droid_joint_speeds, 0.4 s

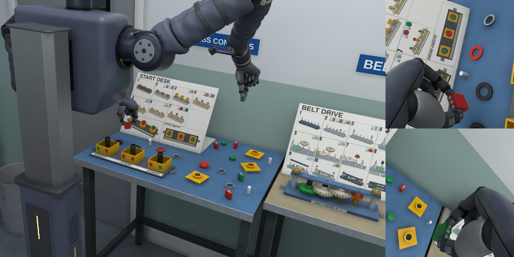R joints -11 128 -11 124 64 -34 69, 462 -419 324, -2 -14 -99, 99 -13 0, 10, tips 15 30 124, 15 63 125, 6 45 63, -10 43 56, -22 42 51. L joints 32 35 -66 123 19 -70 21, 418 50 122, 17 14 -97, -64 77 0, 10, tips 16 -29 124, 16 -63 125, 6 -45 62, -10 -42 56, -22 -41 51. Torso joints 787. Camera -843 -676 700, 88 30 -38, 36 -93 8

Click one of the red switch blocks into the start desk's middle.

[0.00, 0.00, 0.00, 0.00, 0.00, 0.00, 0.00, 1.00, 0.000, 0.000, 0.000, 0.000, 0.000, 0.000, 0.000, 0.000, 0.000, 0.000, 0.000, 0.000, 0.000, 0.000, 0.000, -0.11, -0.13, -0.01, 0.05, -0.28, -0.25, 0.25, 1.00, 0.000, 0.000, 0.000, 0.000, 0.000, 0.000, 0.000, 0.000, 0.000, 0.000, 0.000, 0.000, 0.000, 0.000, 0.000, 0.000]
